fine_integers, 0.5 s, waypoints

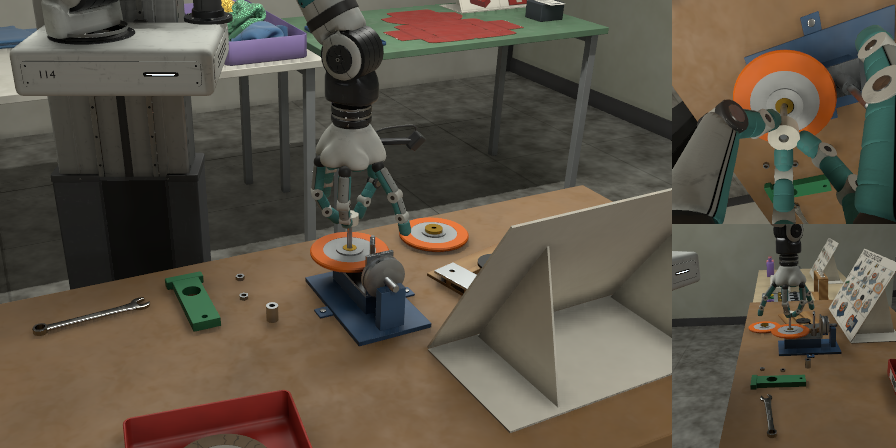R 333 437 128, 0 0 -100, 65 -76 0, 21, tips 0 -18 146, 89 -29 145, 11 16 146, -11 15 146, -89 -29 145. Camera 1439 381 664, -89 3 -45, 3 100 1
33278,43698,12824,29443,10956,-55,2120,0,-1803,14588,8908,-2867,14514,1052,1553,14609,-1132,1527,14623,-8902,-2902,14497

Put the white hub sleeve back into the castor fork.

33252,43796,11641,29442,10955,-51,652,0,-707,13997,8948,-2887,14489,453,654,14109,-331,728,14123,-8913,-2897,14490
